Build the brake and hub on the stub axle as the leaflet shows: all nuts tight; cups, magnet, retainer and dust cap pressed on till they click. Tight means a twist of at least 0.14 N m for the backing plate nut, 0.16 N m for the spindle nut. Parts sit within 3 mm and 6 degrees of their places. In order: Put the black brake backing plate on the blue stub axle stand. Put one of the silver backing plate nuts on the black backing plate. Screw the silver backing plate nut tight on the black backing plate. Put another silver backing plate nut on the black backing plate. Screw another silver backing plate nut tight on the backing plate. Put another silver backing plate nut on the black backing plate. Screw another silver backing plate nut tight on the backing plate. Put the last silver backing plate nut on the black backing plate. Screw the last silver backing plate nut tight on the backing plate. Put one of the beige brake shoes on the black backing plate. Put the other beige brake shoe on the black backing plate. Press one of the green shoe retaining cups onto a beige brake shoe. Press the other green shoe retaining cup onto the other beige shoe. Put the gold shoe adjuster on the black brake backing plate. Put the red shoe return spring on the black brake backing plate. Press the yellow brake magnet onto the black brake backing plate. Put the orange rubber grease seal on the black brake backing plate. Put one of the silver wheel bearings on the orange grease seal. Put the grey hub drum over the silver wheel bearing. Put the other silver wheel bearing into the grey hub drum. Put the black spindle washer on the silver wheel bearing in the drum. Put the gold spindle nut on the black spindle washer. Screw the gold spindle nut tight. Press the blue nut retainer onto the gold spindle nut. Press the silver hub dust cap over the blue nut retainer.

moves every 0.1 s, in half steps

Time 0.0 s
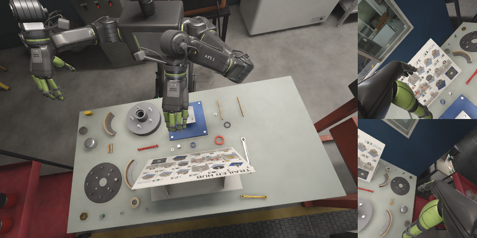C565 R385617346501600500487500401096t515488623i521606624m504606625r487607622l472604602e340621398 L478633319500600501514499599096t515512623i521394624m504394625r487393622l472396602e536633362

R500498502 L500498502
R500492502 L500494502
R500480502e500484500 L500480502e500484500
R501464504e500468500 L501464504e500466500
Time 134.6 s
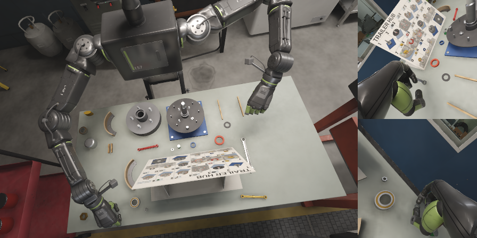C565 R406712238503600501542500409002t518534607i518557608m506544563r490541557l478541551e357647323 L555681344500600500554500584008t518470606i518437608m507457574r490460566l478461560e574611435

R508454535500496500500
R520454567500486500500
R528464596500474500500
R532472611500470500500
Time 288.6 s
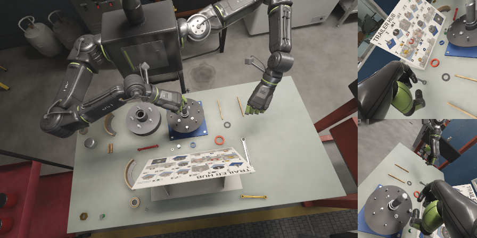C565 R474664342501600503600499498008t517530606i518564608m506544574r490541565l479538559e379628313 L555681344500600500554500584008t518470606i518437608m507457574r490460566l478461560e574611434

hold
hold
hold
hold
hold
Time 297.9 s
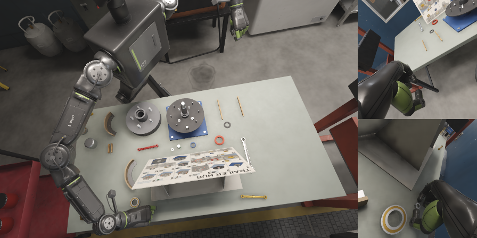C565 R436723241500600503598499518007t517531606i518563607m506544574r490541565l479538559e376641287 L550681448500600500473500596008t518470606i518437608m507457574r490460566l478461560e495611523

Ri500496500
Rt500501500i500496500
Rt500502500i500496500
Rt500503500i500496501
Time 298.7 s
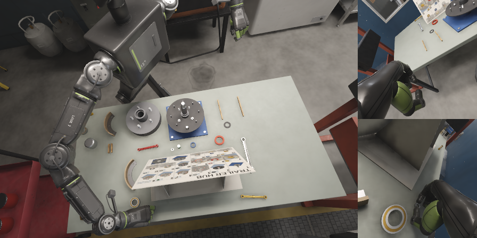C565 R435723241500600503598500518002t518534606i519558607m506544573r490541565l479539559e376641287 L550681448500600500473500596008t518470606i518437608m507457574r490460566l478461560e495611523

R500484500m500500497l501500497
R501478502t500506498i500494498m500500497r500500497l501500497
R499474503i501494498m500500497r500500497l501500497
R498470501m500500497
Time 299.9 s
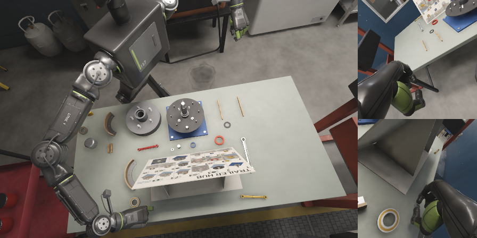C565 R435713241500600503598500518002t517534606i518558608m507545563r490543556l478541551e373636288 L550681448500600500473500596008t518470606i518437608m507457574r490460566l478461560e495611523

R500456500
R501450502
R499458503
R498474501
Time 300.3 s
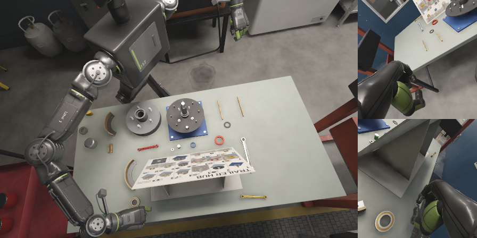C565 R435704241500600503598500518002t517534606i518558608m507545562r490543556l478541551e370633289 L550681448500600500473500596008t518470606i518437608m507457574r490460566l478461560e495611523

hold
hold
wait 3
R502498503
hold
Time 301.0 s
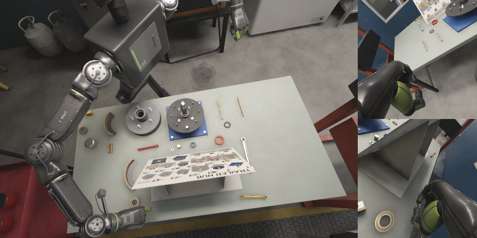C565 R435703241500600503598500518002t517534606i518558608m507545562r490543556l478541551e370633289 L550681448500600500473500596008t518470606i518437608m507457574r490460566l478461560e495611523

hold
hold
B500499501
B502496503
B502495504
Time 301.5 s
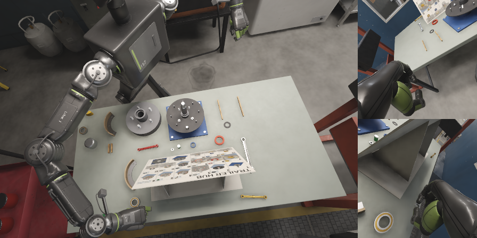C565 R436703241500600503598500518002t517534606i518558608m507545562r490543556l478541551e370633288 L550681448500600500473500596008t518470606i518437608m507457574r490460566l478461560e495611522

hold
hold
hold
hold
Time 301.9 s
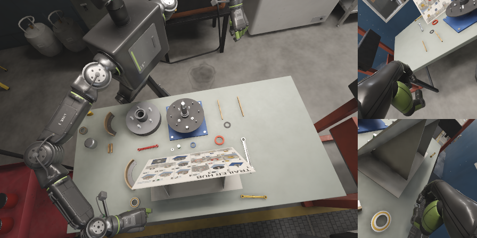C565 R436703240500600503598500519002t517534606i518558608m507545562r490543556l478541551e370633287 L549681447500600500472500596008t518470606i518437608m507457574r490460566l478461560e494611522

hold
hold
hold
R500466500500496500500
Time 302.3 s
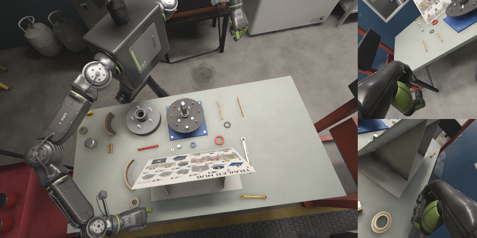C565 R436703240500600503598500519002t517534606i518558608m507545562r490543556l478541551e370633287 L549681448500600500472500596008t518470606i518437608m507457574r490460566l478461560e494611522

R500430500500490500500
R499398503500472500500
R499380503500454500500
R501370502501446502500
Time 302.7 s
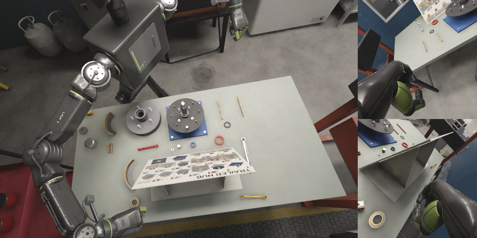C565 R436683240500600503592499538002t517534606i518558608m507545562r490543556l478541551e372631286 L549681448500600500472500596008t518470606i518437608m507457574r490460566l478461560e494611522

R503372508501444502500
R506380530501444502500
R507392556501444502500
R511418587501442502500t501505498i501494496l500501500
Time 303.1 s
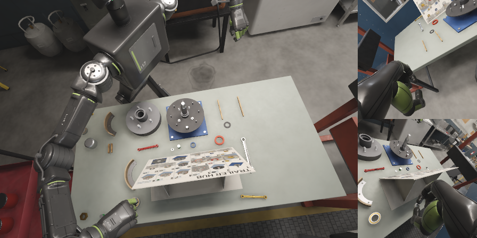C565 R437658246499600502569500572002t517534606i518558608m507545562r490543556l478541551e382630282 L550681447500600500472500596008t518470606i518437608m507457574r490460566l478461560e494611522

R514446614501442502500e485486503
R514466628501444502500e478490507
R514478631501444502500
R517484631503444501500
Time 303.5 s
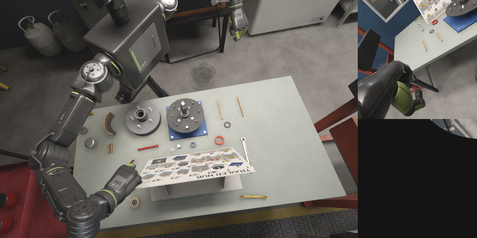C565 R440650271497600500534501594002t518534606i518558607m507545562r490543556l478542551e379628283 L549681448500600500472500596008t518470606i518437608m507457574r490460566l478461560e494611522

R517482631503442501500
R517484631503442501500
R518484633504444499500e537500487
R524486631504444499500e561500483
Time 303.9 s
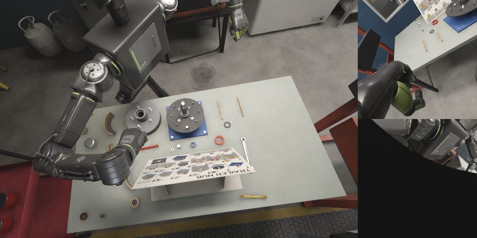C565 R443646298497600499492501600002t518534606i518558607m507545562r490543556l478542551e384629281 L550681448500600500472500596008t518470606i518437608m507457574r490460566l478461560e494611522

R532490628503444501500e587504479
R547498623503444501500e620510481
R563506614504444499500e646510490
R576512605504444499500e661504506
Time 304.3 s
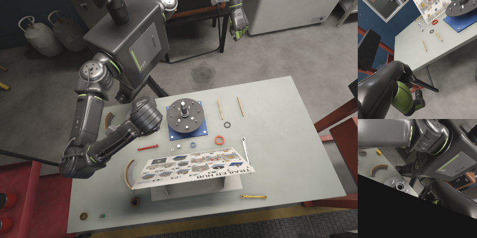C565 R452646324497600498452501588002t518534606i518558607m507545562r490543556l478542551e408630278 L549681448500600500472500596008t518470606i518437608m507457574r490460566l478461560e494611522

R585518597503442501500e663486522
R587518593502444499500e651462540
R588522590502444499500e641448554
R584530588502444499500e635456570
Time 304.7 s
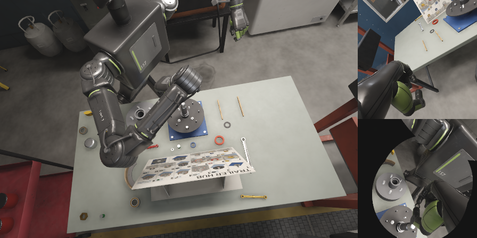C565 R471650344497600497420499560002t518534606i518558607m507545562r490543556l478542551e442623287 L550681448500600500472500596008t518470606i518437608m507457574r490460566l478461560e494611522

R581540583501444497500e619456579
R565568567501444497500e595470576
R547596548501444497500e572488567
R524616525502442496500e555522552
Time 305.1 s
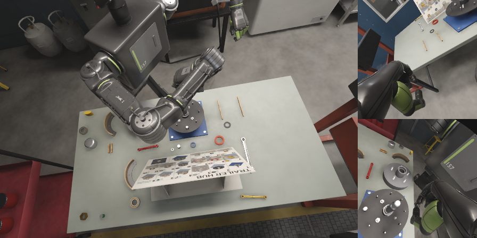C565 R486665359498600496403499523002t518534606i518558607m507545562r490543556l478542551e463617304 L550682448500600500472500596008t518470606i518437608m507457574r490460566l478461560e494611522

R506622508502444496500e539546536
R497618502502448499500e531538532 Le502498499
R497606499501456497500e527530532
R497586499499472498500e517536522 Le498506501
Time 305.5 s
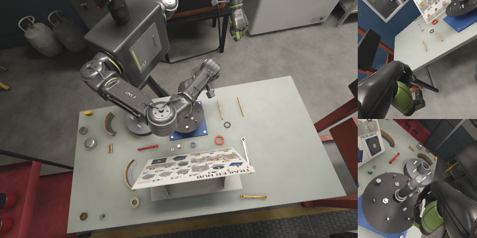C565 R487691360500600497401499485002t518534606i518558607m507545562r490543556l478542551e470626311 L550682448500600500472500596008t518470606i518437608m507457574r490460566l478461560e494611522

R496558501e507534510
R496532501e504516507
R497510499502500499500e502502503
Re501500502
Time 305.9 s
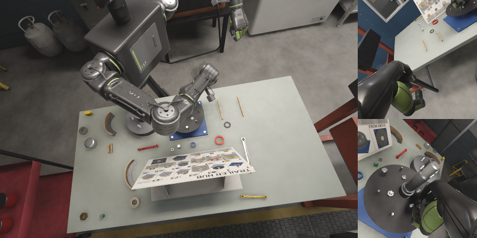C565 R487699360500600497402500480002t518534606i518558607m507545562r490543556l478542551e471630313 L550681448500600500472500596008t518470606i518437608m507457574r490460566l478461560e494611522

hold
hold
hold
R496496498
R495496496
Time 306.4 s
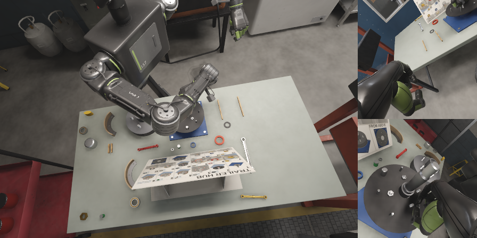C565 R487699360500600497402500480002t518534606i518558607m507545562r490543556l478542551e471630312 L550681448500600500472500596008t518470606i518437608m507457574r490460566l478461560e494611522

hold
hold
hold
R497504495
R495508489
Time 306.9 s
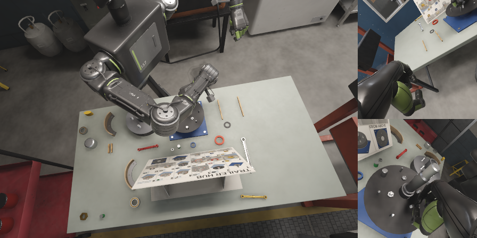C565 R487699360500600497402500480002t518534606i518558607m507545562r490543556l478542551e471630312 L550681448500600500472500596008t518470606i518437608m507457574r490460566l478461560e494611522

R496508491
R497506495
R497506499
R497506499
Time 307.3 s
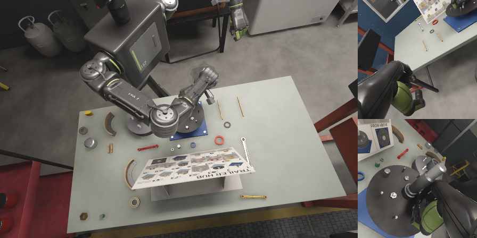C565 R487701358500600497402500480002t518534606i518558607m507545562r490543556l478542551e470631311 L550681448500600500472500596008t518470606i518437608m507457574r490460566l478461560e494611522

R498506501
R497504499
R497502499
hold
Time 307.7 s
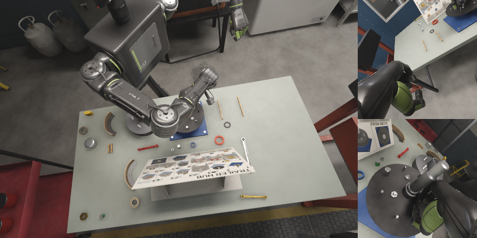C565 R487702358500600497402500480002t518534607i518558607m507545562r490543556l478542551e470632311 L550681448500600500472500596008t518470606i518437608m507457574r490460566l478461560e494611522

hold
hold
R497500499t500509496i502492495
R497502499500502500500i502491495
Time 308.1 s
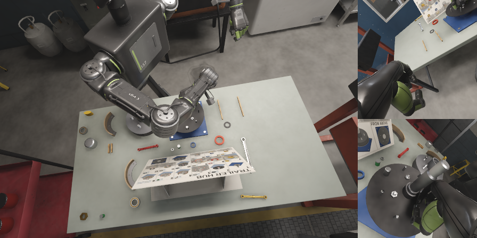C565 R487702358500600497402500480002t518534607i519558607m507545562r490543556l478542551e470632311 L550681448500600500472500596008t518470606i518437608m507457574r490460566l478461560e494611522

R497502499500516500500t500510496
R497500499500534500500
R498500501500556500500
R498500501500574500500e469510465
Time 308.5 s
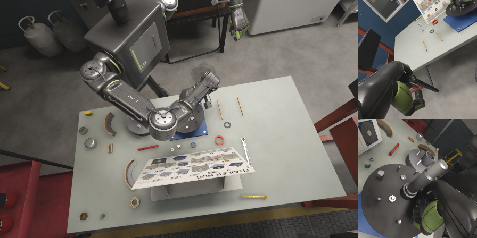C565 R487703358500600497400500504002t517534607i519558607m507545562r490543556l478542551e468634308 L550681448500600500472500596008t518470606i518437608m507457574r490460566l478461560e494611522

R500500500502586499500
R500500500503592501500e454506454
R502500499503594501500
R502498499501588502500t501507496i501493496
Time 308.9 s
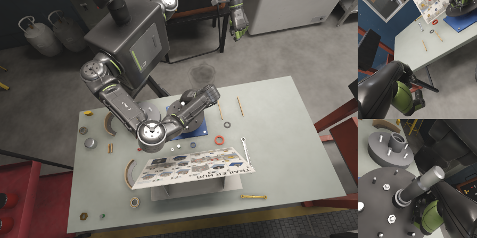C565 R487703359498600498424500565002t517534607i519558607m507545562r490543556l478542551e458635298 L550681448500600500472500596008t518470606i518437608m507457574r490460566l478461560e494611522

R502498499500556500500t500502499i500497499
Rt500499500i500501500
R499496498t500496501i500503500
Rt500495502i500504500
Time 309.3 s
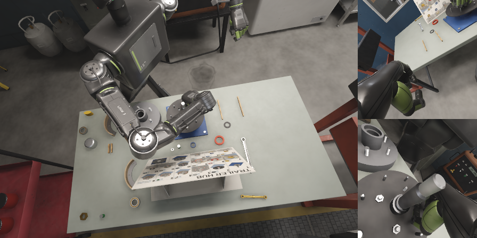C565 R487703359498600498442500581004t517533607i519559608m507545562r490543556l478542551e453635294 L550681448500600500472500596008t518470606i518437608m507457574r490460566l478461560e494611522

R497498499t500497500
Ri499503500m500499504r500498503l501498502
Rm500499506r500497504l501498503
Rm500500507r500498506l501498506
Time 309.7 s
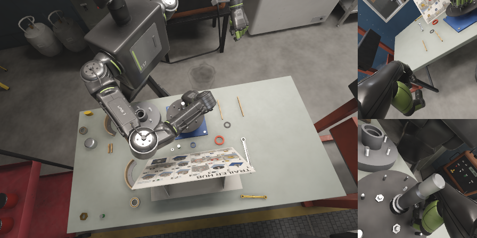C565 R488702359498600498442500581008t517530607i518563608m507544566r490541559l479540553e453635294 L550681448500600500472500596008t518470606i518437608m507457574r490460566l478461560e494611522

R496500501500478500500m500500506e519494514
R493502500500436500500m500500505r500500502l500499503
R493502500499408498500m500499504r500500502l500500502e561494551
R493502500499398498500r500500502l500500502
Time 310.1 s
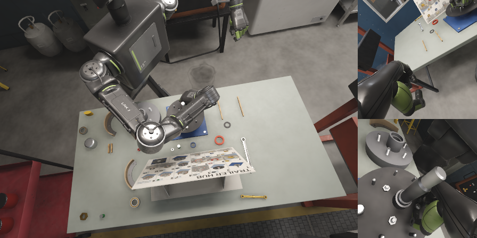C565 R487703359499600498415500552008t517530607i518564608m507544573r490540563l479539558e460635300 L550681448500600500472500596008t518470606i518437608m507457574r490460566l478461560e494611522

R494498499499398498500
R496498498497400499500r500500502e548486552
R496498498497422499500t501503498i500498499
R497498499500460500500t501512495i501490496m500501498r500500499l500500499
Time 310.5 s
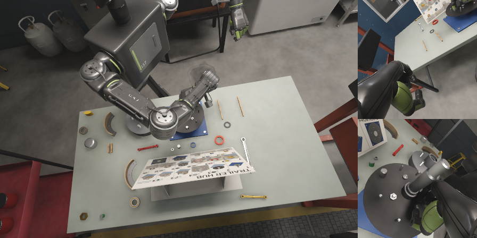C565 R487703358501600497401500485007t517530606i518563607m507543574r490540565l479539559e469632310 L550681448500600500472500596008t518470606i518437608m507457574r490460566l478461560e494611522

R497500499500510500500t500504499i500497499m500501500r500500501l501500500
R497498499500562500500t501512494i502490495m500500498r500500498l500500499e478510474
R496498498501594502500t503517490i503487492m500500497r500500497l501500497e465508459
R496498498501604502500t503517491
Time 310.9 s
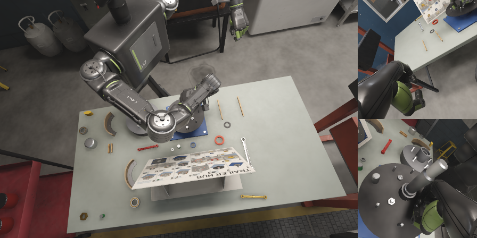C565 R487703359500600497402500519001t517534605i518559606m507544571r490540564l479539558e466634306 L550681448500600500472500596008t518470606i518437608m507457574r490460566l478461560e494611522

R496498498500606500500i503486492m500500497r500500497
R496498498501604502500t502515492i502487493m500500497r500500497l500500498e436504445
R496498498501582502500t501508496i501493497m500500499r500500499l500500499
Rt500500499i498500500m500500502r500500501l500500501
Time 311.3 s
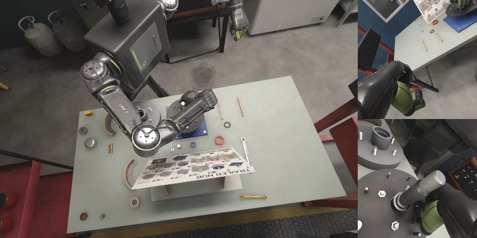C565 R487703358498600497437501578000t516535606i525557606m507544568r491540560l479539555e454635295 L550681448500600500472500596008t518470606i518437608m507457574r490460566l478461560e494611522

R493498500502486499500t502497500i494504500
R497500502502440499500i498504500
R497500502500412500500r500500501e561496550
R497500502499400498500t500499500i499501500
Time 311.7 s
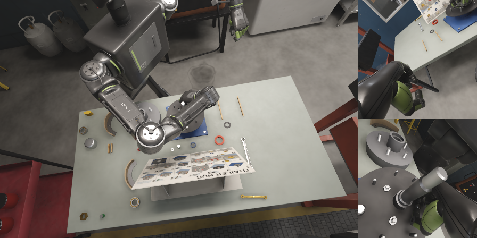C565 R487703358498600498415500552005t518532606i519562607m507544570r491540562l479539556e460635300 L550681448500600500472500596008t518470606i518437608m507457574r490460566l478461560e494611522

R496498501499398498500
R494498499497400499500e548488552
R494498499497422499500t500502500m500500504r499500503l500500503
R496498498500458500500t501509496i501493497m500500502r499501502l500500502
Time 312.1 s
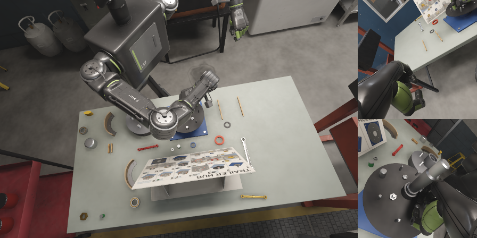C565 R487703358501600497401500486006t518532606i518562606m507544571r490540563l479539557e469633310 L550681448500600500472500596008t518470606i518437608m507457574r490460566l478461560e494611522

R496500498500510500500t502517492i503486493m500500498r500501499l500501499
R497500499500562500500t503522488i504483490r500500497e483504478
R497498499500594500500t502519490i502487493m500500497r500500497l501501497
R497498499500604500500t502516492i501489495m500500497r500500497l501501498
